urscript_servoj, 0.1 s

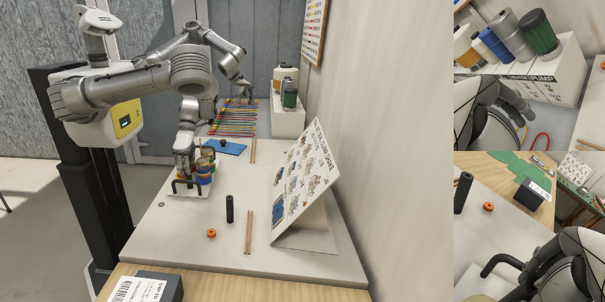R joints 104 28 -108 115 -76 91 15, 384 -102 98, 0 -3 -100, -11 -99 3, 18, tips 15 32 134, 26 66 135, 7 66 135, -11 47 60. L joints 112 81 -113 112 -108 77 -76, 569 380 217, 0 -1 -100, -64 -77 1, 61, tips 12 -12 134, 25 -89 136, 6 -89 135, -11 -43 71. Torso joints 701. Base. Camera 650 -870 583, -13 88 -46, 99 13 -2
servoj([1.8082, 0.4944, -1.8877, 1.9997, -1.3343, 1.5867, 0.2580]) # right
rq_move(210) # right
set_thumb([0.015, 0.032, 0.134]) # right
set_index([0.026, 0.066, 0.135]) # right
set_middle([0.007, 0.066, 0.135]) # right
set_ring([-0.011, 0.047, 0.060]) # right
servoj([1.9612, 1.4206, -1.9758, 1.9553, -1.8786, 1.3423, -1.3344]) # left
rq_move(105) # left
set_thumb([0.012, -0.012, 0.134]) # left
set_index([0.025, -0.089, 0.136]) # left
set_middle([0.006, -0.089, 0.135]) # left
set_ring([-0.011, -0.043, 0.071]) # left
set_torso([0.701])
set_base([0.000, 0.000, 0.0000])

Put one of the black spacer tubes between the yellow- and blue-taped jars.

servoj([1.8441, 0.5288, -1.8634, 2.0197, -1.3049, 1.6129, 0.2328]) # right
rq_move(204) # right
set_thumb([0.015, 0.030, 0.134]) # right
set_index([0.026, 0.068, 0.135]) # right
set_middle([0.007, 0.068, 0.135]) # right
servoj([1.9615, 1.4209, -1.9757, 1.9564, -1.8789, 1.3428, -1.3337]) # left
rq_move(104) # left
set_ring([-0.011, -0.044, 0.071]) # left
set_base([0.000, 0.000, -0.0001])
